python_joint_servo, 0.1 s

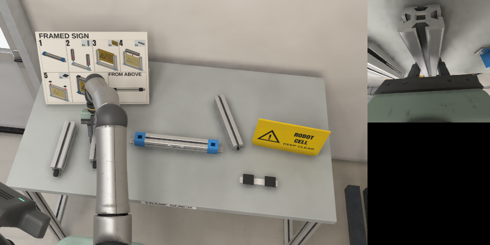R joints -8 65 18 67 -8 84 18, 538 182 21, -58 -6 -82, 10 -99 0, 40. Torso joints 476. Camera -268 -197 1475, 54 4 -84, 10 -99 2
arm.servo_j([-0.132, 1.142, 0.318, 1.161, -0.139, 1.471, 0.313])
arm.gripper.move(0.040)
torso.move(0.476)

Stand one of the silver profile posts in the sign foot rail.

arm.servo_j([-0.133, 1.128, 0.317, 1.174, -0.140, 1.465, 0.318])
arm.gripper.move(0.001)
